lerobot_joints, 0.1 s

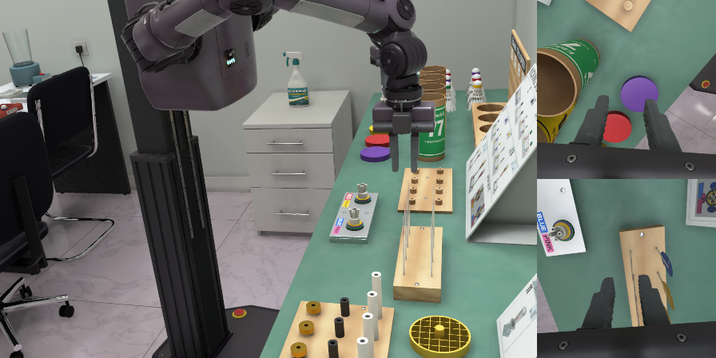R joints 115 22 -125 86 -66 24 57, 544 -137 180, 0 -2 -100, 99 10 0, 24. L joints 127 63 -126 115 -81 13 84, 425 307 206, 0 0 -100, -81 -59 0, 36. Torso joints 728. Camera 771 -1191 618, -41 83 -38, 91 40 -11
{"right_j1.pos": 114.8, "right_j2.pos": 21.6, "right_j3.pos": -125.4, "right_j4.pos": 86.3, "right_j5.pos": -66.4, "right_j6.pos": 23.8, "right_j7.pos": 56.7, "right_grip.pos": 22, "left_j1.pos": 126.7, "left_j2.pos": 63.3, "left_j3.pos": -126.0, "left_j4.pos": 115.4, "left_j5.pos": -80.8, "left_j6.pos": 12.7, "left_j7.pos": 84.1, "left_grip.pos": 33, "t1.pos": 727.7}

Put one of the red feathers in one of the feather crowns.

{"right_j1.pos": 114.0, "right_j2.pos": 21.2, "right_j3.pos": -126.3, "right_j4.pos": 85.4, "right_j5.pos": -65.5, "right_j6.pos": 23.2, "right_j7.pos": 54.3, "right_grip.pos": 22, "left_j1.pos": 126.7, "left_j2.pos": 63.4, "left_j3.pos": -126.0, "left_j4.pos": 115.5, "left_j5.pos": -80.8, "left_j6.pos": 12.7, "left_j7.pos": 84.1, "left_grip.pos": 33, "t1.pos": 727.7}
